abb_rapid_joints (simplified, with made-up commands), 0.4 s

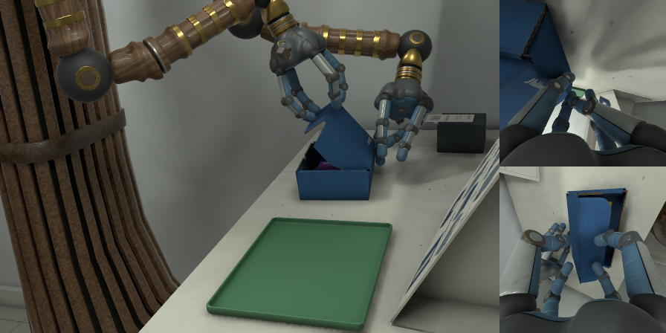R joints -49 3 8 111 -15 -93 -102, 545 72 981, 41 3 -91, -70 65 -30, 65, tips 0 -43 179, 44 0 179, 0 42 178, -43 0 179. L joints -7 27 20 56 32 -96 -137, 690 97 864, -10 -68 -73, 55 57 -61, 0, tips 0 -28 161, 31 -5 189, -1 -36 190, -24 -3 188. Torso joints 578. Base. Camera 836 -1153 1254, -35 89 -30, 94 34 -9
T_ROB_R: MoveAbsJ [-49.0,3.0,7.9,110.9,-15.1,-93.5,-101.9], v10, fine, tool0;
T_ROB_R: g_MoveTo 65.5;
T_ROB_R: Set_thumb [0.0,-43.2,178.8];
T_ROB_R: Set_index [43.6,-0.3,179.2];
T_ROB_R: Set_middle [-0.1,41.9,178.4];
T_ROB_R: Set_ring [-43.0,0.0,178.5];
T_ROB_L: MoveAbsJ [-6.8,27.1,19.8,55.5,31.8,-95.8,-136.9], v10, fine, tool0;
T_ROB_L: g_MoveTo 0.0;
T_ROB_L: Set_thumb [0.0,-27.7,160.6];
T_ROB_L: Set_index [30.6,-4.7,188.9];
T_ROB_L: Set_middle [-1.2,-35.6,190.2];
T_ROB_L: Set_ring [-24.2,-3.2,188.2];
Set_torso [577.6];
Set_base [0.0,0.0,0.0];

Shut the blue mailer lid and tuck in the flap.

T_ROB_R: MoveAbsJ [-50.1,-1.7,6.1,108.6,-18.5,-83.7,-97.3], v150, fine, tool0;
T_ROB_R: g_MoveTo 69.1;
T_ROB_R: Set_thumb [0.0,-43.3,178.7];
T_ROB_R: Set_index [43.8,-0.2,179.4];
T_ROB_R: Set_middle [-0.1,44.9,179.4];
T_ROB_R: Set_ring [-43.1,0.0,178.5];
T_ROB_L: MoveAbsJ [-6.8,27.2,19.8,55.4,31.8,-95.7,-136.9], v10, fine, tool0;
T_ROB_L: Set_thumb [0.0,-29.8,158.7];
T_ROB_L: Set_index [33.2,-6.5,190.4];
T_ROB_L: Set_middle [-1.1,-31.9,189.7];
T_ROB_L: Set_ring [-32.0,-3.3,189.2];
